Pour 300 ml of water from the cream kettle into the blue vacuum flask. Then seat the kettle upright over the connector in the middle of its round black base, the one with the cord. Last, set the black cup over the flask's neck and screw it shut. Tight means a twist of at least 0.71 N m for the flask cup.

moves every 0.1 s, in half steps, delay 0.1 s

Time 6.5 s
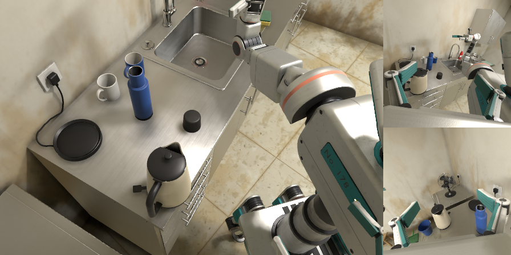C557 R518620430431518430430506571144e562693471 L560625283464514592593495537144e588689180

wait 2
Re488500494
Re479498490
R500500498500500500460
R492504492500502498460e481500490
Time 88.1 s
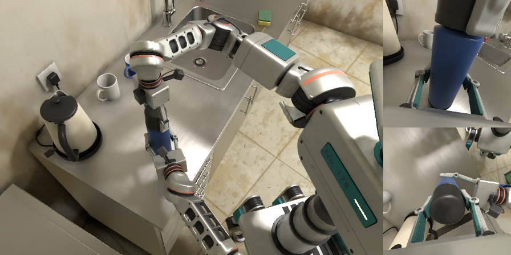C557 R480693382502600499560498420072e528658445 L479723385467527590594500534071e552695260

R497506503504546501500
hold
R495506505504524501500
hold
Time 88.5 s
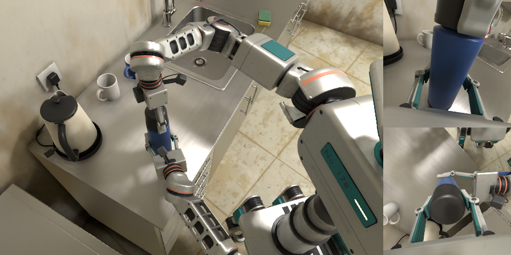C557 R480693382502600498542498409072e527659445 L479723385469527591594499533072e552695260

hold
hold
L500500500500500500500
R495506505505508503500
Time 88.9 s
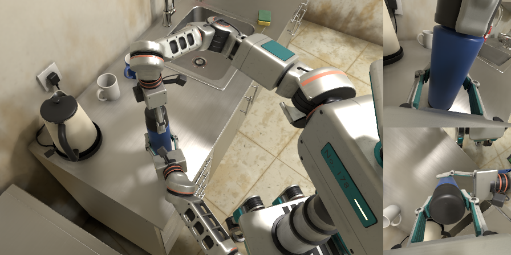C557 R480693382502600498540497408072e527659445 L479723385468527591594499533072e552695260

hold
hold
L500500500500496500540
L500500500500496500540
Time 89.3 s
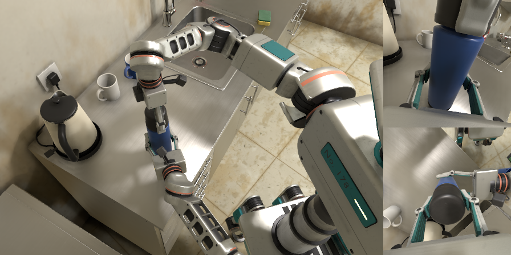C557 R480693382502600498539497408072e527659445 L479723385469527591595500532072e552696261

L500500500500498500540
L498502500500498500540
L496502501500498500520
hold
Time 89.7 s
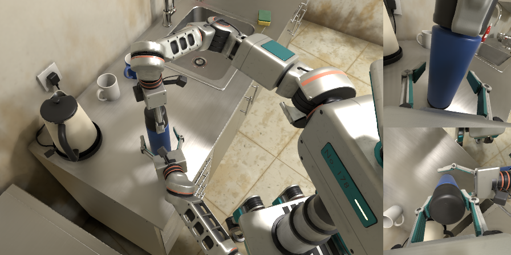C557 R479693382500600499537499407072e527659445 L479723385469527591595499533113e552696260

hold
hold
L499500496
L500498490498496500500
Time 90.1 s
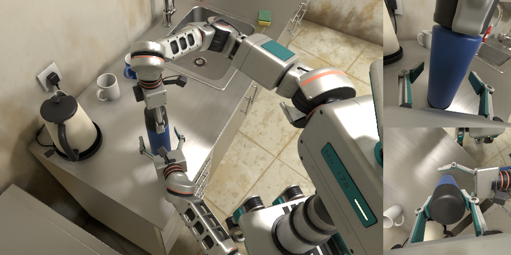C557 R479693382500600499537499407072e527659445 L479723385468527591594499533118e552695260

L501496479498494500500
R500500502 L510490465
R498496502 L517488449
R497486507 L523482437
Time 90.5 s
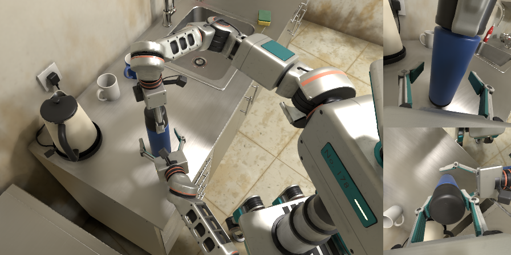C557 R479693382500600499537499407072e527659445 L480722382466528590593500536118e551692256

R493478516 L527476430
R487472532 L531470427
R481472550 L530460425
R474476565 L529444428
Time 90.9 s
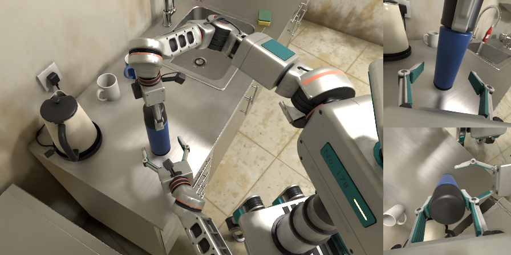C557 R478691385501600500537500407072e528657445 L484718371465528590593500536118e550685241

R469482579 L529428430
R466488584e527480527 L529414430
R465492588e524480523 L528408432
R463494589 L525412437
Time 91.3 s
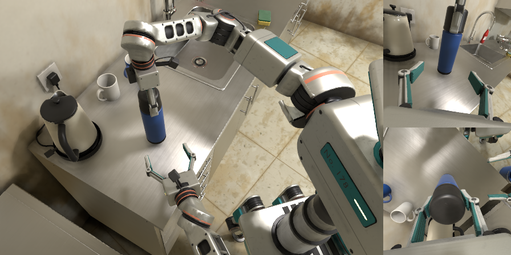C557 R473688397501600500537499407072e531654449 L489707358465528590593500536118e552671227

R462494587 L523424448
R464494586 L518444461
R466494584e514482509 L511462477
R468498577e514482507
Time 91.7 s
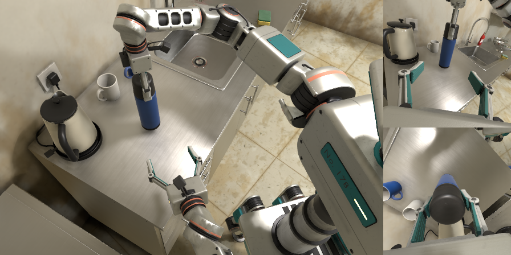C557 R466688413501600500537499407072e535652452 L492694348465528590593500536118e556660217

R472502566
R479508552 L502498500
R486508536
R492508520
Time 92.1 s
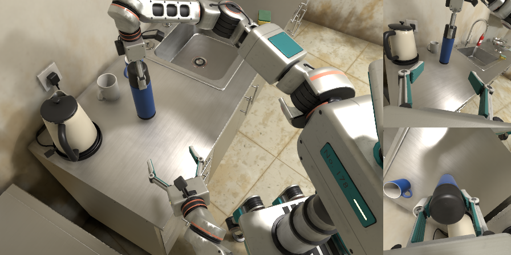C557 R461689425501600500537499407072e536650453 L493692347466528590593500536118e557659216

R496502509
R498500502
hold
R502496500
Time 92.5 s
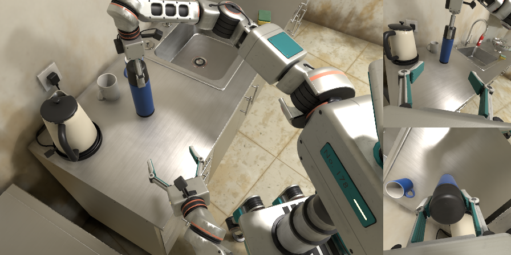C557 R460690428501600500537500407072e536651453 L493691347466528590593500536118e557659216

hold
hold
hold
hold
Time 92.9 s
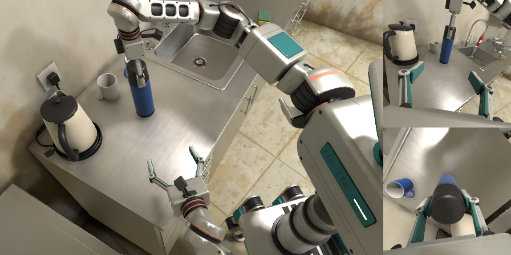C557 R460691428500600500537500407072e536651453 L493691347466528590593500536118e557659216

hold
R502494498
hold
hold
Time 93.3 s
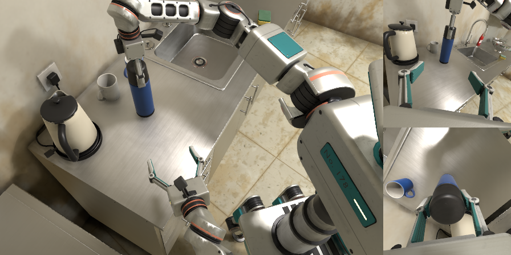C557 R460691428500600500537500407072e536651453 L493691347466528590593500536118e557659216

R502496500
hold
hold
R502498500
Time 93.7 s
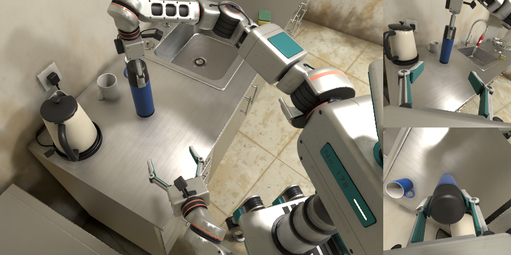C557 R460690428500600500537500407072e536651453 L493691347466528590593500536118e557659216

R500502500
R500506500
R500510500
R502510500
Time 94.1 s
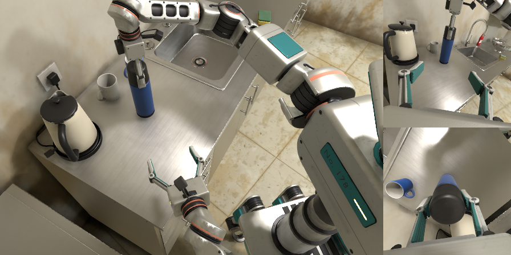C557 R460691428500600500537500407072e536651454 L493691347466528590593500536118e557659216

R502510500
R502508500
R502508498
R500496500
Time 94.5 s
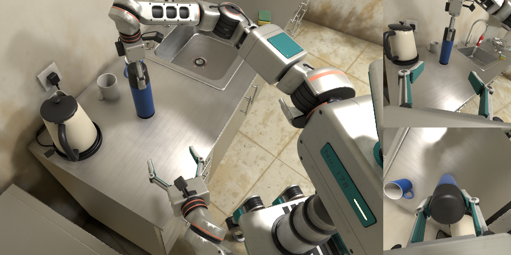C557 R461693428500600500537500407072e537652454 L493691347466528590593500536118e557659216

hold
hold
hold
hold
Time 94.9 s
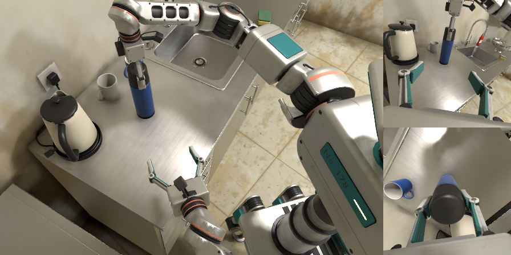C557 R460693428501600500537500407072e536652454 L493692347466528590593500536118e557659216

hold
R500500498500500500540
R500500498500500500540
R500500498500500500540
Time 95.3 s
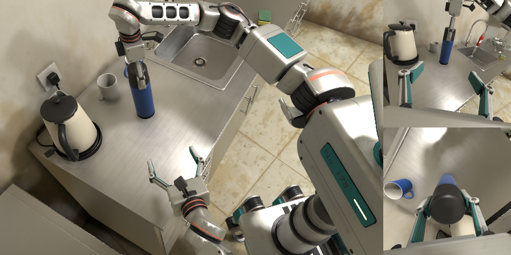C557 R460693428500600500537500407072e536652454 L493691347466528590593500536118e557659216

R500500500500500500540
R500500502500500500530
hold
hold
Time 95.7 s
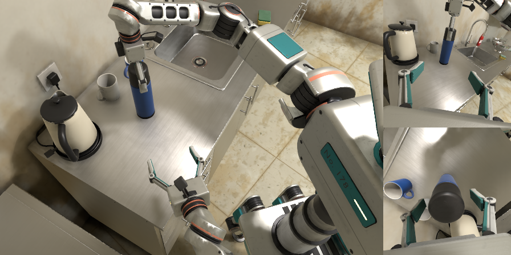C557 R460693428500600500537500407120e536652454 L493691347466528590593500536118e557659216

hold
hold
hold
R502500500
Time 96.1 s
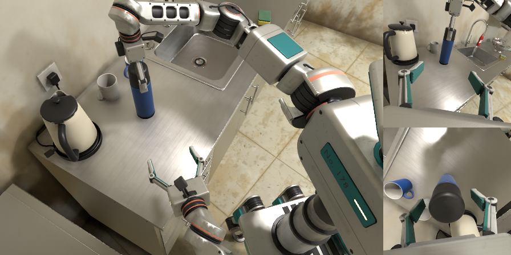C557 R460693428500600500537500407120e536652454 L493691347466528590593500536118e557659216

R506496501498500502500
R513492505497500505500
R525484511494500512500
R534476515493500516500
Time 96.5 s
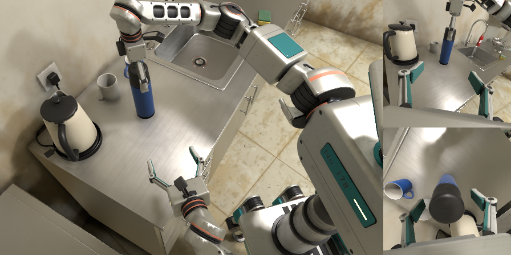C557 R461693428499600500537500407120e538653455 L493691347466528590593500536118e557659216

R545468518492500520500
R554462520491500523500
R563458525487500525500
R570452529486500530500
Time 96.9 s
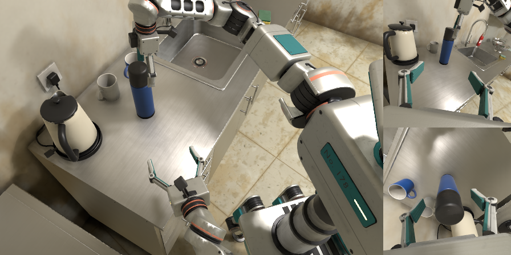C557 R468688431488599496537500407120e547656465 L493691347466528590593500536118e557659216

R579446533487500532500
R584444534487500532500
R579446531486500530500
R567454526489500523500
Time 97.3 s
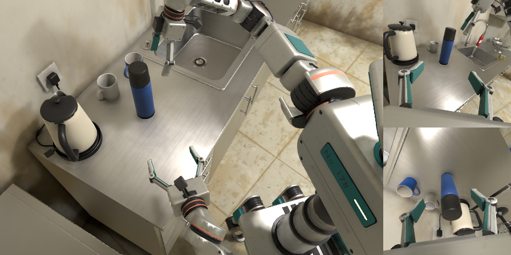C557 R481679436469594488537500407120e565663475 L493691347466528590593500536118e557659216

R550466519491500516500
R529478512494498510500
R513490505497498505500
hold
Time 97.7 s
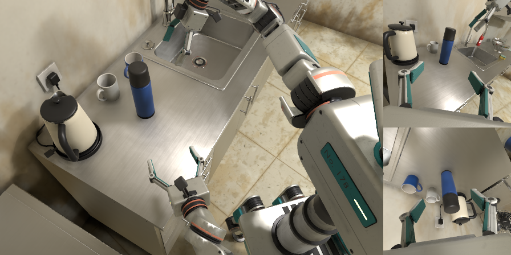C557 R491672440457589483537500407120e577668480 L493691347466528590593500536118e557659216

hold
hold
R500500500
hold
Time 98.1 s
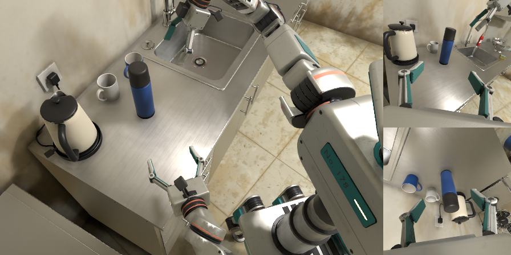C557 R492671440457588482537500407120e578669480 L493691347466528590593500536118e557659216

hold
R498500500
hold
hold
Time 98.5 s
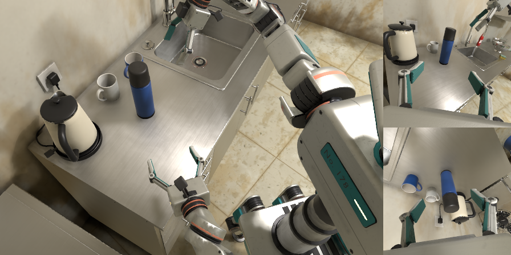C557 R492671440457588482538500407120e577669480 L493691347466528590593500536118e557659216

hold
hold
hold
hold
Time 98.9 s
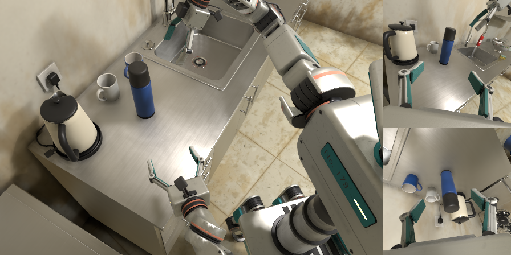C557 R492672440457589482538500407120e577669480 L493691347466528590593500536118e557659216

hold
hold
hold
hold
